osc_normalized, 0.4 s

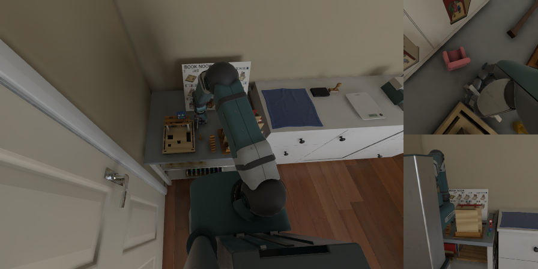R 579 182 789, 3 61 -79, 4 -79 -61, 0, tips 20 61 115, 23 72 100, 5 74 105. Base. Head -3 61. Camera 5 169 1651, 48 -3 -88, -6 -100 0

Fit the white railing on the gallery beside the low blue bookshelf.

[0.000, 0.001, 0.024, 0.000, 0.000, 0.000, 1.00, 0.000, 0.000, 0.000, 0.000, 0.000, 0.000, 0.000, 0.000, 0.000, 0.000, 0.000, 0.000, 0.000, 0.000]
